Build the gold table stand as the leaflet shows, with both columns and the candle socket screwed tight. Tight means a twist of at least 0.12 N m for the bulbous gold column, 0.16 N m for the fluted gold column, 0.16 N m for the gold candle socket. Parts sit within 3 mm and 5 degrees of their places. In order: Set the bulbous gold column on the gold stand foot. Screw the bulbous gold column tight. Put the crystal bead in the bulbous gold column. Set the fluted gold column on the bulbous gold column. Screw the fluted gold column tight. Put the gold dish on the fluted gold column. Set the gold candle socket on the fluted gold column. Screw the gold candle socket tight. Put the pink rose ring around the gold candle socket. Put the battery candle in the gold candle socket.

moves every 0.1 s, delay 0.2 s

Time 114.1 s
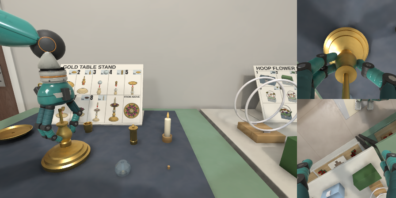C515 R607496257500600500415500552126t500425646i512574647m488574647e616445183 L440552343501600500541500591032t500525644i512475646m488476646e385466301

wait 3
Lt500480493i500517495m500514496
Lt500484495i500514496m500512497
Lt500493498i500506499m500505499
Lt500501500i500499500m500499500
Lt500502500i500498500m500498500
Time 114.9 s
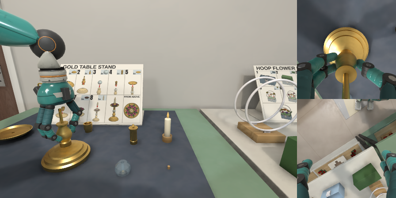C515 R607496257500600500415500552126t500425646i512574647m488574647e616445183 L440551343501600500540500591034t500526645i512475647m488476646e385465301

Lt500503500i500497500m500497500
hold
Lt500502500i500498500m500498500
Lt500501500m500498500
Lt500502500i500497500m500497500
Lt500508500i500492500m500491500
Lt500508501
Li500494500
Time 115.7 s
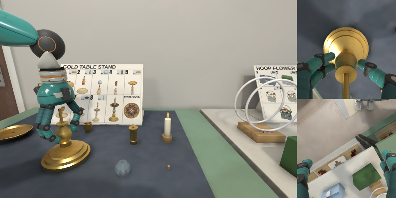C515 R607496257500600500415500552126t500425646i512574647m488574647e616445183 L440552343501600500541500591043t500531645i512470647m488471646e385465301

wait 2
Lt500502500i500498500m500498500
Lt500503500i500498500m500497500
L500498500500501500500t500502500i500498500
L500491499
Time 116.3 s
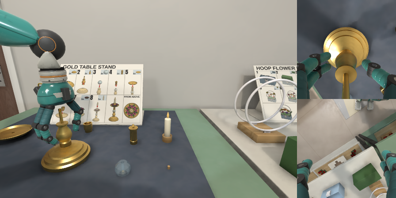C515 R607496257500600500415500552126t500425646i512574647m488574647e616445183 L440552343501600500541500591057t500538646i512463647m488463646e385465301

L501483499
L508481498
L516484495500501500500
L530492490
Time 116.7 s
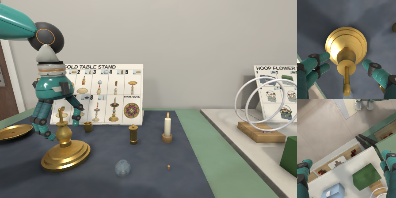C515 R607496257500600500415500552126t500425646i512574647m488574647e616445183 L440548343501600500542500591061t500540646i512461646m488461646e384464300

L541500485499502500500t500501500
L549506483
L552509482500502500500
L553512482500502500500e536518524
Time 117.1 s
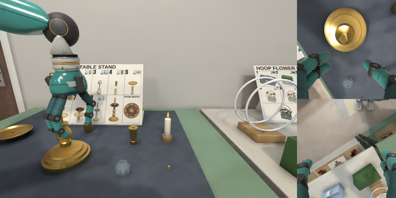C515 R607496257500600500415500552126t500425646i512574647m488574647e616445183 L455544338501600500544500590062t500540646i512461646m488461646e389466304

L550513482500502500500
L543513485500502500500
L533515487
L521512492500501500500
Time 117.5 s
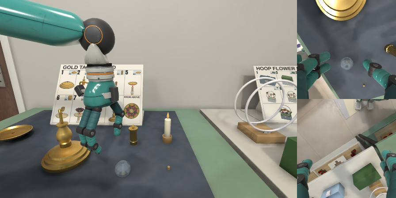C515 R607496257500600500415500552126t500425646i512574647m488574647e616445183 L477550330500600500546500589062t500540646i512461646m488461646e403474314

L510508497
L503505499
L500502499
hold
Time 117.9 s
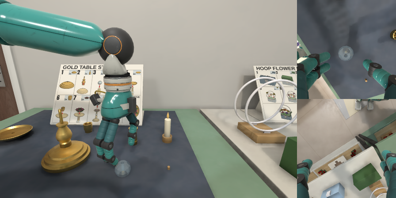C515 R607496257500600500415500552126t500425646i512574647m488574647e616445183 L485554328500600500547500588062t500540646i512461646m488461646e412480318

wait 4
L500499501
hold
L501499500
hold
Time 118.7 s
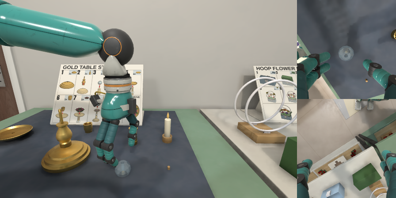C515 R607496257500600500415500552126t500425646i512574647m488574647e616445183 L485554327500600500547500588062t500540646i512461646m488461646e412480318

hold
L500508500
L500516500t500499500i500501500m500501500
L500525500i500501500
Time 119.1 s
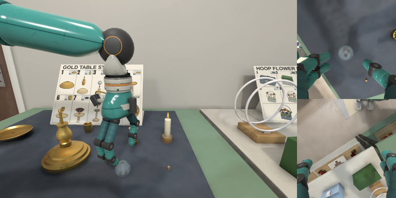C515 R607496257500600500415500552126t500425646i512574647m488574647e616445183 L485554328500600500547500588062t500540646i512461646m488461646e412480318

L501528500m500500501
L500523500t500496499i500503500m500503500
L500513500t500497500i500503500
L500506500t500489500i500511500m500512500
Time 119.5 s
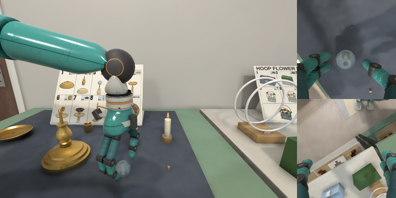C515 R607497257500600500415500552126t500425646i512574647m488574647e616445183 L485564327500600499547501588061t500540646i512462647m488461646e413485318

L500502499500501500500t500496500i500503500m500503500
Lt500489498i500509499m500509499
L500500500500499500500t500495500i500506500m500505500
Lt500489500i500512500m500512500
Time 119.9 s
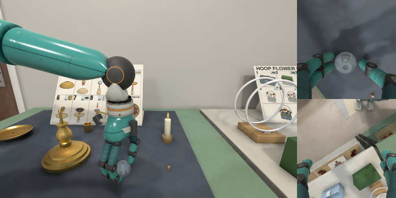C515 R607496257500600500415500552126t500425646i512574647m488574647e616445183 L485567327500600499548500588046t500532645i512469647m488468647e414487318

Lt500497500i500502500m500502500
Lt500488497i500509498m500509498
Lt500481492i500514495m500514495
L500499500t500479492i500517495m500516495
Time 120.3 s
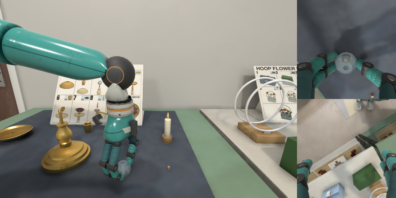C515 R607496257500600500415500552126t500425646i512574647m488574647e616445183 L485567327500600499547500588033t500525645i512475647m488475647e414487318

L500495500t500479492i500518495m500518495
L500490500i500518494
L499481501
L497473502
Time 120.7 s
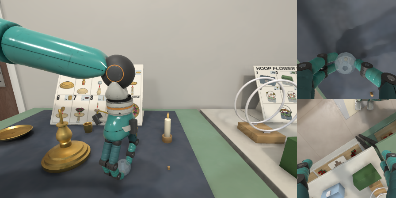C515 R607496257500600500415500552126t500425646i512574647m488574647e616445183 L485566327500600499547500588029t500523644i512477646m488476646e414487318

L490467504500498500500
L481465506500495500500
L470464511500493500500
L461465515500491500500
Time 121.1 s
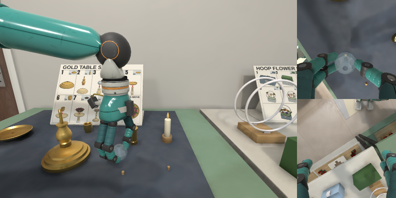C515 R607496257500600500415500552126t500425646i512574647m488574647e616445183 L483556328500600500546500589029t500523644i512477646m488476646e411481317

L457466517500490500500
L456466518499489500500e470471479
L456465517499489501500
L457466515500490501500
